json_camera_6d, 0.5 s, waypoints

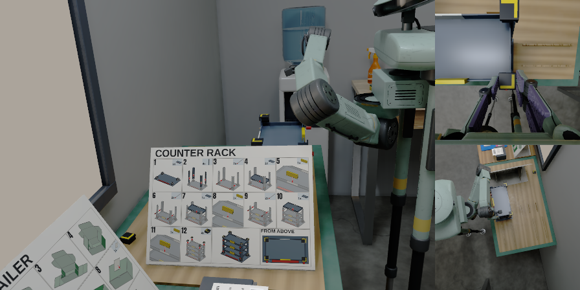R 286 -111 1356, -13 92 36, 19 -34 92, 33. Base. Camera 627, -7 -94 -33
{"arm": {"position": [0.286, -0.111, 1.356], "rotation": [-0.973, -0.191, 0.127, 0.187, -0.338, 0.922], "gripper": 0.033}, "base": [0.000, 0.000, 0.000]}

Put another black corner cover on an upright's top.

{"arm": {"position": [0.287, -0.111, 1.357], "rotation": [-0.973, -0.191, 0.129, 0.188, -0.338, 0.922], "gripper": 0.048}, "base": [0.000, 0.000, 0.000]}
